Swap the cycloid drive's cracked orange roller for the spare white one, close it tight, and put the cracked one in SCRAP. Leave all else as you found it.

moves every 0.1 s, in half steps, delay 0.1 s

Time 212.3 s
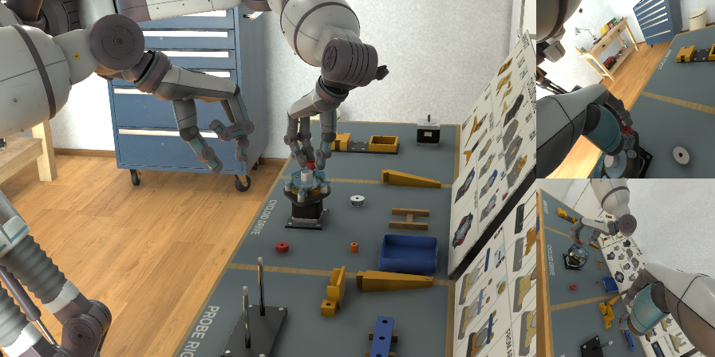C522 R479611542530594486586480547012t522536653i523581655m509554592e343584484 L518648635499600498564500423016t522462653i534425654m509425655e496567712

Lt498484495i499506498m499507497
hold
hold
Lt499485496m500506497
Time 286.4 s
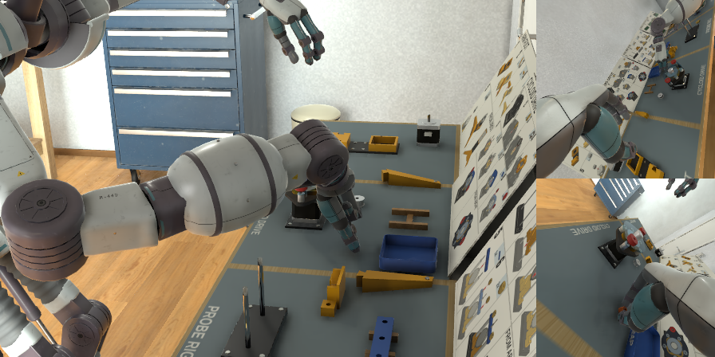C522 R533668580535594495513500599001t521542653i524572655m509556579e414626511 L517611708533594500443520580049t522477653i533407655m509407655e417577820

R504440499m500499504
R509426496m500499504e516466496
R521422492e523462500
R534430487e531466507
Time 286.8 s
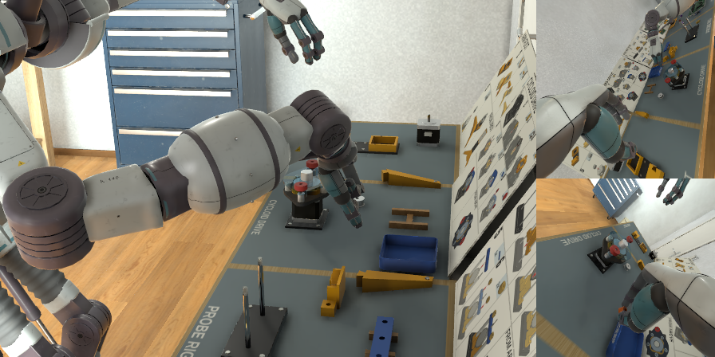C522 R535654580535594495513500599001t521542653i524572655m509554584e416621510 L517611708533594500443520580049t522477653i533407655m509407655e417576820

R553454482500502500500
R570480477
R568516476500502500500
R557536480
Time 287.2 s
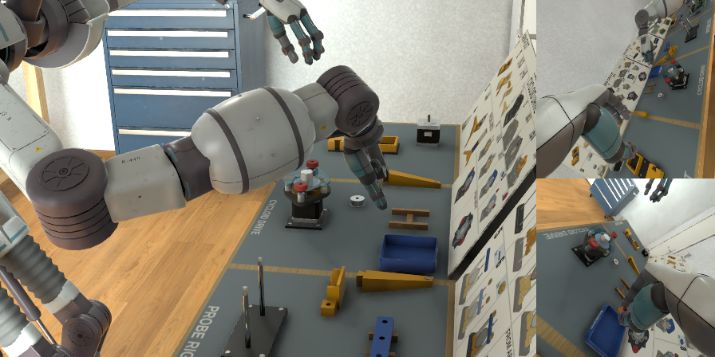C522 R547646576535594496514500599001t521542653i524572655m509554584e425616514 L517611708533594500443520580049t522477653i533407655m509407655e417576820

R535544486497502499500t501505499i501495498
R517540494t501506499i501494498m500500499
R506526498499502498500m500501497
R502512499
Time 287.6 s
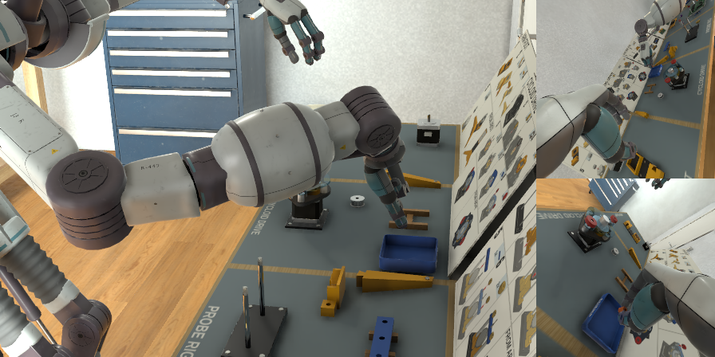C522 R553654573534594495515500599001t521542653i524572655m509554584e430618519 L517611708533594500443520580049t522477653i533407655m509407655e417577820

Rt501504499i500497499m500500499
Rm500499501
Rm500499502
Rt501503499m500500502
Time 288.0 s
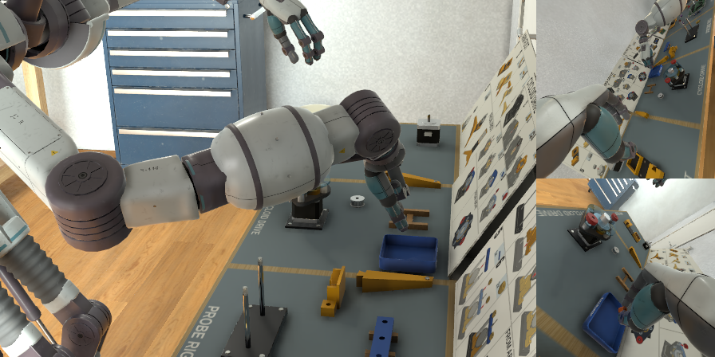C522 R554656573535594495515500599001t521542653i524573655m509555583e429619519 L517611708533594500443520580049t522477653i533407655m509407655e417577820

hold
hold
R501504497
R503510497
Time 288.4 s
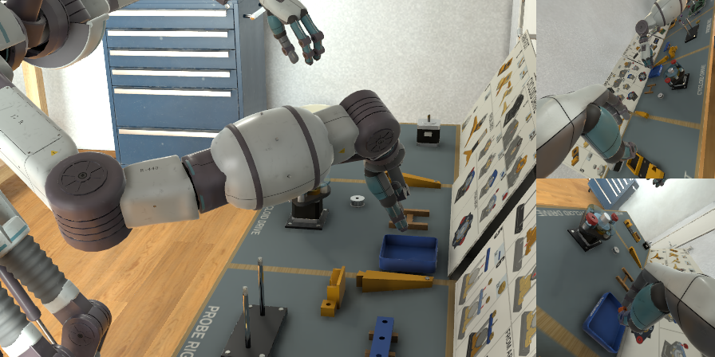C522 R554656573535594495515500599001t522542653i524573655m509555584e429619519 L517611708533594500443520580049t522477653i533407655m509407655e417577820

R507518495e503500501
R510530492
R510538492
R507540495
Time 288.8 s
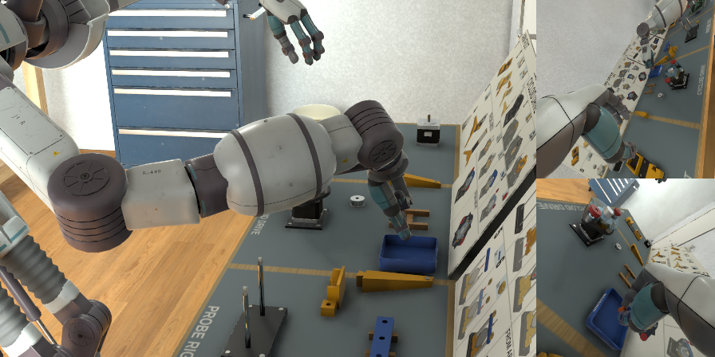C522 R555661571535594495515500599001t522542653i524573655m509555584e430620520 L517611708533594500443520580049t522477653i533407655m509407655e417577820

R506536498
R502528499
R500522500
R499514498
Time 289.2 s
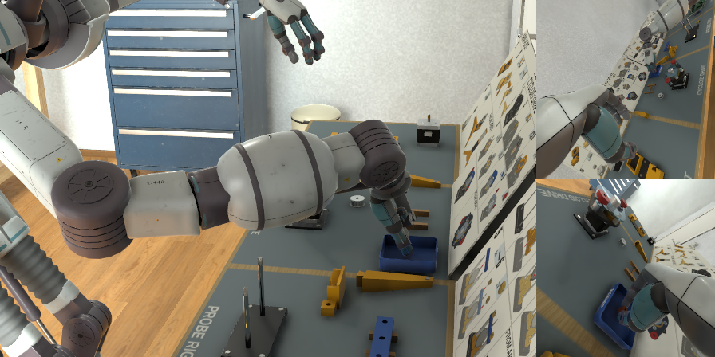C522 R556668571535594495515500599001t522542653i524573655m509555584e430623522 L517611708533594500443520580049t522477653i533407655m509407655e417577820

R500510500
hold
R500502500
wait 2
Rt500502500i500498500
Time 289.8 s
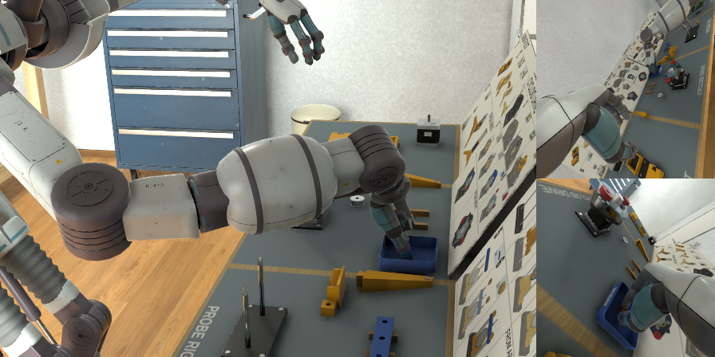C522 R556670571535593495515500599001t522542653i524572655m509555584e430625522 L517611708533594500443520580049t522477653i533407655m509407655e417577820

Rt500499500i500499500
Ri500501500
hold
Rt500499500i500502500
